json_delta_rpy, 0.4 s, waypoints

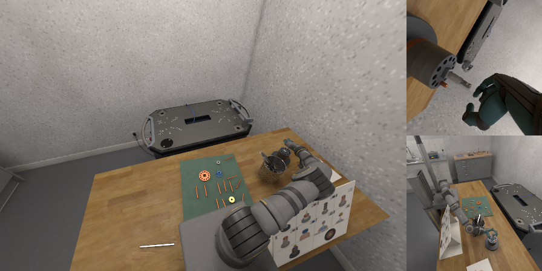R 407 -585 168, 51 -79 -33, 85 53 4, 8, tips 15 25 91, 15 54 91, 6 36 62. Base. Camera 17 133 816, 67 -21 -71, -30 -95 0

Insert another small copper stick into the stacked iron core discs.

{"arm": {"position": {"x": 1.5, "y": 1.0, "z": 6.6}, "rotation": {"roll": 0.3, "pitch": 0.4, "yaw": -0.5}, "thumb": {"thumb_x": 0.0, "thumb_y": -0.1, "thumb_z": 0.0}, "index": {"index_x": 0.0, "index_y": 0.0, "index_z": -0.1}, "middle": {"middle_x": 0.0, "middle_y": 0.1, "middle_z": -0.6}}}
